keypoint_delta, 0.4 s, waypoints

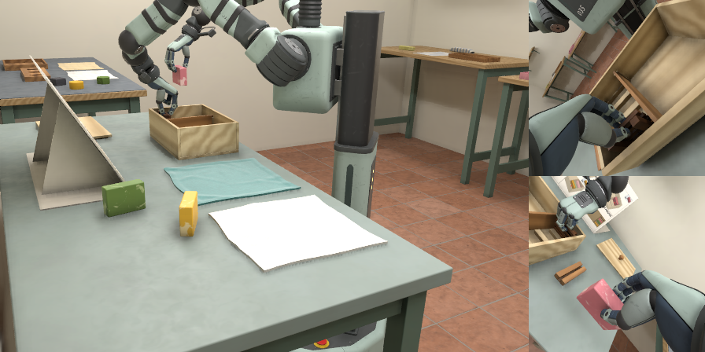R -289 244 1752, 0 100 -1, -85 0 -53, 20, tips 12 22 104, 18 55 105, 3 54 105, -11 53 102. L -290 344 1495, -8 100 0, -84 -7 -54, 2, tips 12 -31 105, 20 -44 105, 4 -46 105, -8 -36 47. Base. Camera 423, 1 34 94, 100 -2 0

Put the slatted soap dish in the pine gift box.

R500500500488500493511500507t499520494i499491497m501493497r500497499 L497513499507501503500500498t503479491i497512494m500510495r500500500 B500500500
